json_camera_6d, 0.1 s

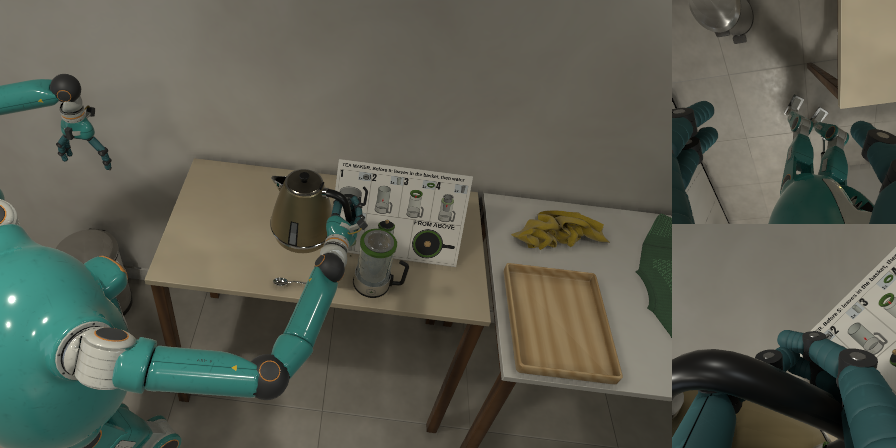R 38 -60 1569, 23 -71 67, 66 62 43, 0, tips 0 4 141, 12 3 144, -12 9 144. L -699 -180 1674, -7 69 72, 96 25 -14, 111, tips 0 64 145, 12 -63 146, -12 -63 146. Base. Camera 1469, 7 -69 -72
{"right": {"position": [0.038, -0.060, 1.569], "rotation": [0.714, -0.345, -0.609, 0.662, 0.616, 0.427], "gripper": 0.000, "thumb": [0.000, 0.004, 0.141], "index": [0.012, 0.003, 0.144], "middle": [-0.012, 0.009, 0.144]}, "left": {"position": [-0.699, -0.180, 1.674], "rotation": [0.281, -0.677, 0.680, 0.957, 0.252, -0.145], "gripper": 0.111, "thumb": [0.000, 0.064, 0.145], "index": [0.012, -0.063, 0.146], "middle": [-0.012, -0.063, 0.146]}, "base": [0.000, 0.000, 0.000]}

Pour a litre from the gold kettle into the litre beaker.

{"right": {"position": [0.038, -0.064, 1.565], "rotation": [0.762, -0.315, -0.566, 0.607, 0.653, 0.453], "gripper": 0.000, "thumb": [0.000, 0.022, 0.128], "index": [0.012, -0.014, 0.134], "middle": [-0.012, -0.010, 0.136]}, "left": {"position": [-0.700, -0.180, 1.673], "rotation": [0.282, -0.678, 0.679, 0.957, 0.252, -0.145], "gripper": 0.111, "thumb": [0.000, 0.064, 0.145], "index": [0.012, -0.064, 0.147], "middle": [-0.012, -0.063, 0.146]}, "base": [0.011, -0.017, 0.006]}
